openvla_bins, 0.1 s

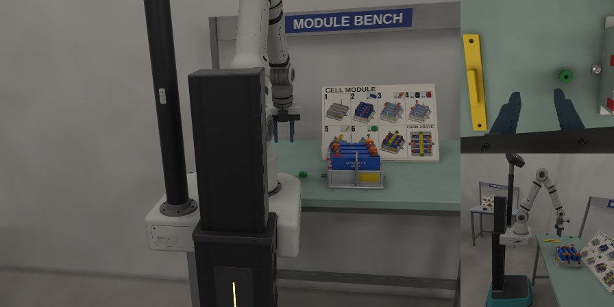R 185 -52 1383, 9 90 43, 99 -3 -15, 42. Base. Camera 532, -6 -95 -31

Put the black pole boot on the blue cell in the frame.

107 133 132 125 127 128 97 128 128 128
